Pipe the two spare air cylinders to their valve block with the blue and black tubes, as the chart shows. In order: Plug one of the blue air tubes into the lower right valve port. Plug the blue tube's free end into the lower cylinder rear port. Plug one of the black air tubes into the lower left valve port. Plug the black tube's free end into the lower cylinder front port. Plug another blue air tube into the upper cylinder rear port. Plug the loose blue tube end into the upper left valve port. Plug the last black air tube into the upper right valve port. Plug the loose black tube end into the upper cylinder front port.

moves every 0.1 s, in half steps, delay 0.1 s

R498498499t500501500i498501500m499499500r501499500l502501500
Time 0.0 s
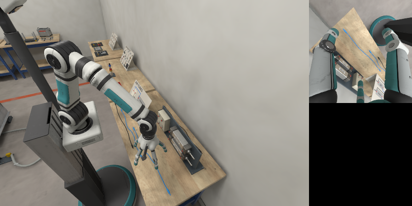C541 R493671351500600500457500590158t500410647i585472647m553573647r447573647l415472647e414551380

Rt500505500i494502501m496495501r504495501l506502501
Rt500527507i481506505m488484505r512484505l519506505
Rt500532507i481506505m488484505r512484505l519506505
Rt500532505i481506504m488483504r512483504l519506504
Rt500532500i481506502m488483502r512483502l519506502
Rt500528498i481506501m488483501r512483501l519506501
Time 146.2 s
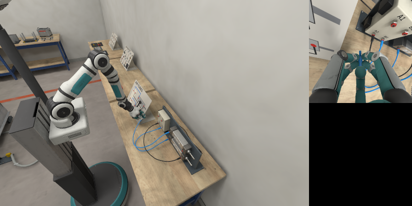C541 R474732470559581503491511401017t500482645i517494647m507508642r512483593l490496643e416584449

R552456472502530507500
R557466477504526507500
R559482484507520506500
R550504492505514504500
R536520498501508502500
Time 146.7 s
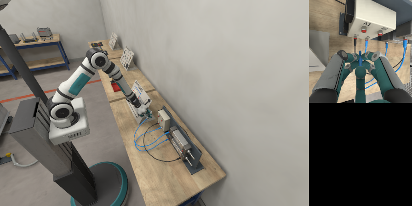C541 R491723464553584492465513407017t500482645i517494647m507508642r512483593l490496643e420581441

R516518501
hold
hold
hold
hold
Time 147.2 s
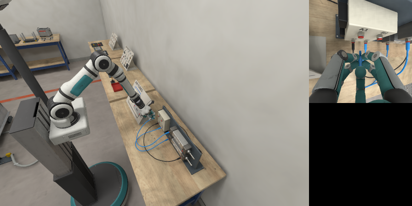C541 R494726465552585490463512408017t500482645i517494647m507508642r512483593l490496643e422584442

hold
hold
hold
hold
hold
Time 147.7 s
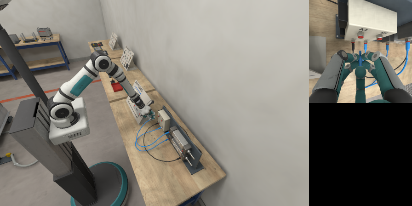C541 R494727465552585490463512408017t500482645i517494647m507509642r512483593l490496643e422584442

hold
hold
hold
hold
hold
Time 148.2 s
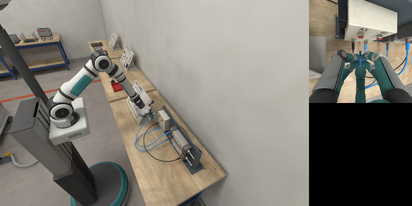C541 R494727465552585490463512408017t500482645i517494647m507509642r512483593l490496643e422584442

hold
hold
hold
hold
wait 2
R510496501
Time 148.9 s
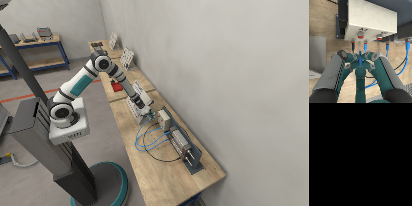C541 R494727465552585490463512408017t500482645i517494647m507509642r512483593l490496643e422584442

R521494506
R526492510
R526492510502500499500
R519496508
R513498504
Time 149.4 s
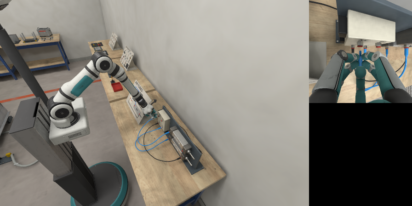C541 R500725467553584491463513408017t500482645i517494647m507509642r512483593l490496643e423586442

R510498503
R510498503
R506498500
R504496499
hold
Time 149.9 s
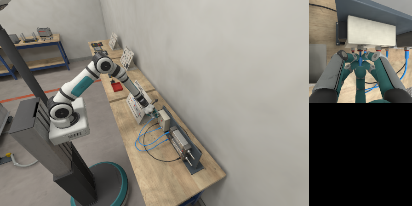C541 R502726468553585491463513408017t500482645i517495647m506510643r512483593l489497643e424587442

hold
R495498496
R488496492
R479496487
R472498483
R470500483
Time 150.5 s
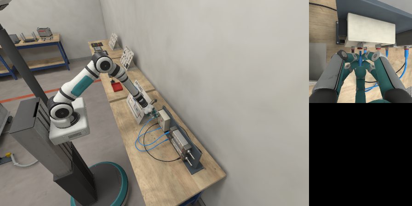C541 R499725467553584491463514408017t500482645i518494647m506509643r512483593l490496643e423585442

R473498486
R484498491
hold
hold
hold
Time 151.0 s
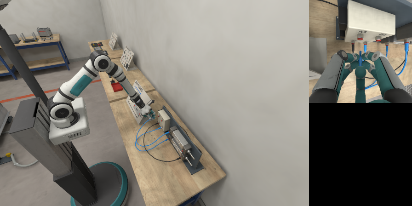C541 R495725465553584491463514408017t500482645i518494647m506509643r512483593l490496643e422583442

hold
hold
R497496495
hold
hold
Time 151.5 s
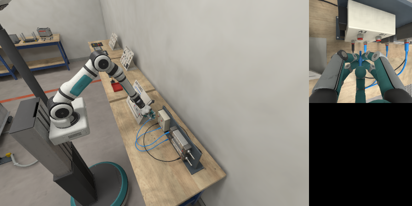C541 R495725465553584491463513408017t500482645i518494647m506509643r512483593l490496642e421583441

hold
hold
hold
hold
hold
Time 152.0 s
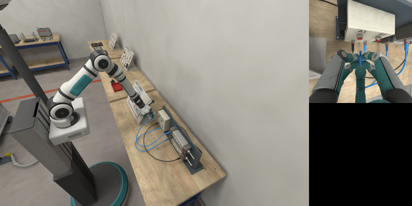C541 R495725465553584491463514408017t500482645i518494647m506509643r512483593l490496642e421583441

hold
hold
hold
hold
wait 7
R510498501498500501500
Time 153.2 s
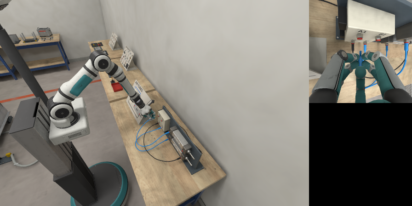C541 R495725465553584491463514408017t500482645i518494647m506509643r512483593l490496642e421583441

R521496508497498503500
R524496511498498506500
R522496509498498506500
R517496507
R512496503
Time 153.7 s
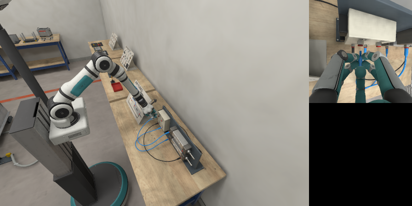C541 R500725467550586490464510407017t500482645i518494647m506509643r512483593l490496642e423585442

R510498503
R510498503
R508498502
hold
hold
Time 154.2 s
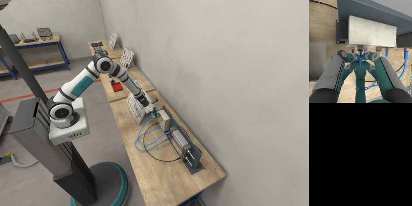C541 R502725469550586490464510407017t500482645i517495647m505510643r512483593l489497643e424586442

hold
R495496494
R488496492
R479498487
R471498485
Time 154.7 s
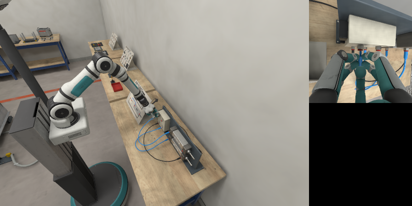C541 R501725468550586490464510407016t500482645i518494647m505508642r512483593l490496642e423586442

R470498483
R473498486
R484498489
R493498494
hold
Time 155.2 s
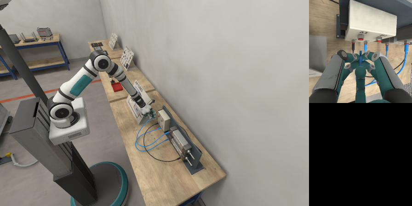C541 R495725465550586490464510407017t500482645i518494647m506508642r512483593l490496642e421583441

hold
Rt500500501
Rt500502501i496502499
Rt500502501i494502499
Ri492503499
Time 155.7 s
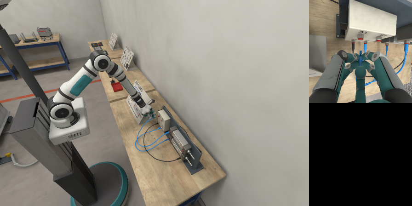C541 R495725465550586490464510407016t500483646i517495647m506508642r512483593l490496642e421583441

Rt500502500i492502498
Rt500504500
Rt500505499i494500496
hold
Rt500499499i502498499
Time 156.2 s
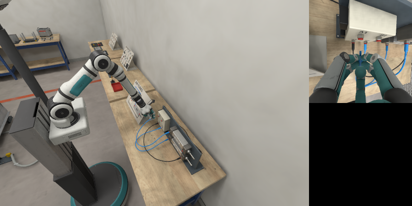C541 R495725465550586490464510407015t500485647i514496647m505509642r512483593l490497642e421583441

Rt500498499i503497499
Rt500497498i503496499
Rt500499498
Rt500501499m491490491
Rt500501501i499500501m490490490
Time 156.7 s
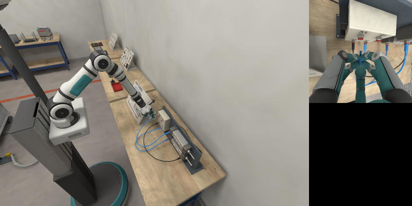C541 R495725465550586490464510407016t500483645i517493646m506508642r512483593l490496642e421583441

hold
hold
hold
hold
hold
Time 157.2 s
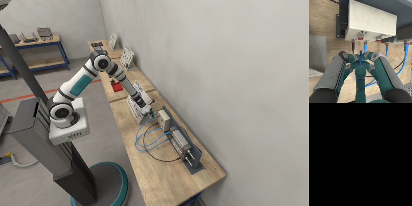C541 R495725465550586490464510407015t500484646i517493647m505508642r512483593l490496642e421583441

hold
hold
R501498498
R510500501498500506500
R519500506495502509500
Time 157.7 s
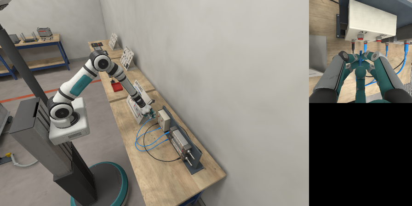C541 R495725465550586490464510407015t500484646i517493647m505508642r512483593l490496642e421583441

R527500508494502513500
R524500509494500513500
R517500507498500508500
R511498505
R510496503
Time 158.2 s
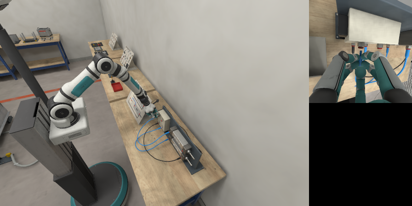C541 R500726468542590486463503407015t500484646i517493647m505508642r512483593l490496642e424587442

R510498503
R506498500
R506498500
R504498499
hold
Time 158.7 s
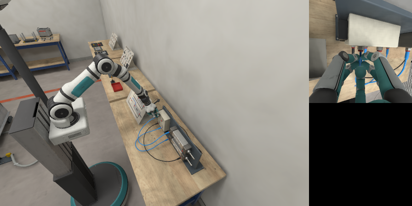C541 R502725468541590486463502407015t500484646i516494646m504509642r512483593l489497643e425588442

hold
R495498496
R488498492
R479498487
R471498485
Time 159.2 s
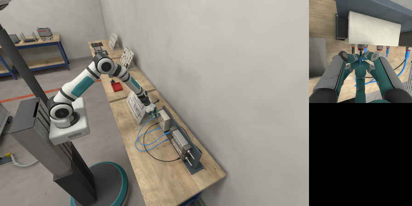C541 R501726468542590486463503407015t500484646i517493647m505508642r512483593l490496643e425587442

R469496485
R473498486
R484498489
R493498494
hold
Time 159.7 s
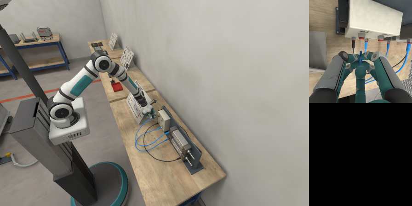C541 R495725465542590486463503407015t500484646i517493647m505508642r512483593l490496643e423584441

hold
hold
hold
R510498503500498500500
R521496506500496500500
R525496507501496498500
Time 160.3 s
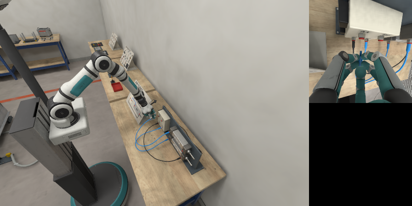C541 R496725465542590486463503407015t500484646i517493647m505508642r512483593l490496643e423584441

R523496507501496498500
R515498506
R512498503500498500500
R512498503
R512498503
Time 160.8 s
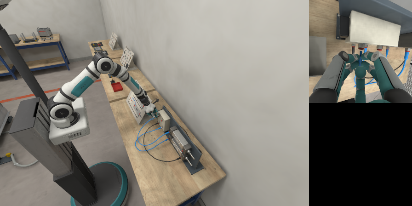C541 R501725468543590487466503406015t500484646i517493647m505508642r512483593l490496643e424587442

hold
hold
hold
R499496496
R493496494
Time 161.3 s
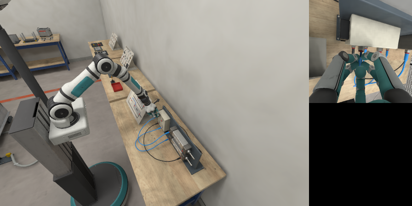C541 R502725468542590487466503406016t500484646i516494647m503509642r512483593l488497643e425587442

R488498492
R484498491
hold
hold
hold
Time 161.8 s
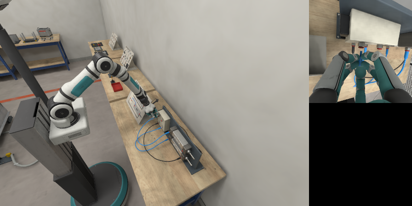C541 R500725467543589487466503406015t500484646i517493647m504508642r512483593l490496643e424586441

hold
R497498497
hold
hold
hold
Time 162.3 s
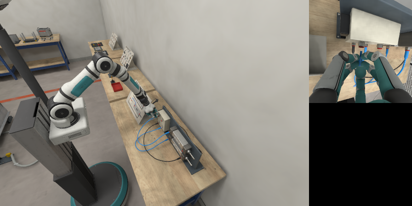C541 R500725467543589487466503406015t500484646i517493647m504508642r512483593l490496643e424586441

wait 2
R501498498502496501500
R501496498500494500500
R504496499500496500500
R508498502
R512498503
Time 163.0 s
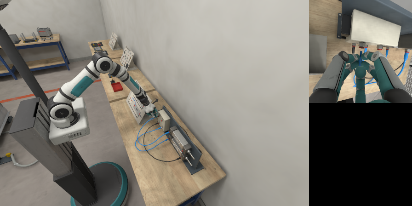C541 R500725468543590489469503405015t500484646i517493647m504508642r512483593l490496643e424586441

R510498501
R506498500
hold
hold
hold
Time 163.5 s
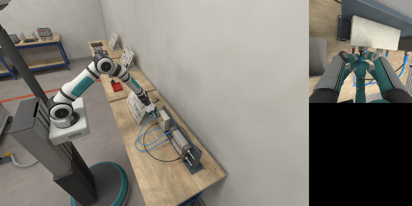C541 R502725469543590489469503405015t500484646i517493647m504508642r512483593l489496643e425587441

hold
hold
R502496499
R505494497
R506494500
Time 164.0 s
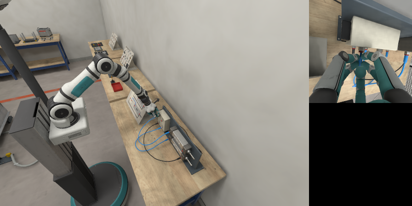C541 R503725469543590489469503405015t500484646i517493647m504509642r512483593l489496643e425587441

R508496500
hold
hold
hold
hold
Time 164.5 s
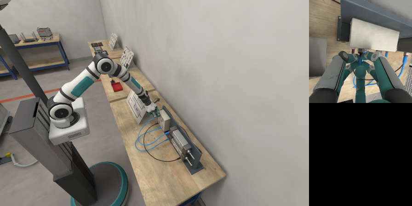C541 R503724469543590489469503405016t500484646i516493647m503509642r512483593l488497643e425587441

Rt500498501i502501500m495492494l510504493
Rt500494501i505500500m505507500l492497500
hold
Ri506498501m506506500l492497500
Ri509497502m506507501l492497499
R499498498i512495503m503505501l496499499
Ri514494504m502503501l498500500
